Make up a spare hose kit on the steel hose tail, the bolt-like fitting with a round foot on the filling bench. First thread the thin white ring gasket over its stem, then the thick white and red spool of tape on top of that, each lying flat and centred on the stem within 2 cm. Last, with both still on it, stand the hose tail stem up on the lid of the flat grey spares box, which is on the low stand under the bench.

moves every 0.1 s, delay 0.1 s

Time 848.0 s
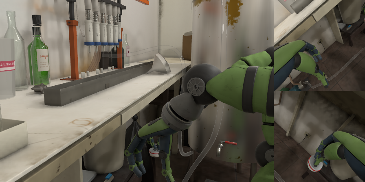C511 R522605496474597500403474500008t515531647i523551643m505557644e646512509 L513572380500600500583500444068t514500645i523417644m506418644e611525312

R459524520500505502500t502531495i497487495m500479490
R454528523500506503500
R448533526500507503500t502530495i498489496
R443537527501507504500t502529496i498490496m501480490
R441539528501507505500t502527496i498491496m501481490
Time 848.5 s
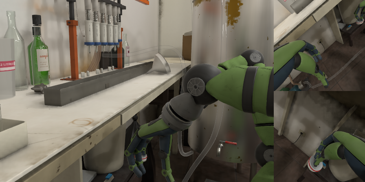C511 R505615504472596502404472508007t515531647i523549643m504557644e626516519 L513572380500600500583500444068t514500645i523417644m506418644e611525312

R442541530501508506500t501525497i498493497m501483492
R443542531501508506500t501523497m501484492
R444543533501509507500i498494497m501483491
R444544535501509507500t501522498i499494498e444550530
R444543536502510507500t501521498i499495498m500484492
